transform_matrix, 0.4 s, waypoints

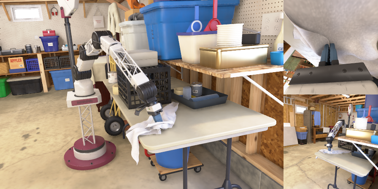R 396 -1148 773, 26 -23 -94, -14 95 -27, 3. Camera -2 -2274 1270, 25 93 -27, 96 -28 -6
matrix: -0.956 -0.138 0.258 0.396 -0.199 0.953 -0.228 -1.148 -0.214 -0.270 -0.939 0.773; gripper: 0.003

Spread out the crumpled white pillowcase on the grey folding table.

matrix: -0.973 -0.170 0.158 0.381 -0.193 0.971 -0.144 -1.122 -0.129 -0.170 -0.977 0.857; gripper: 0.006
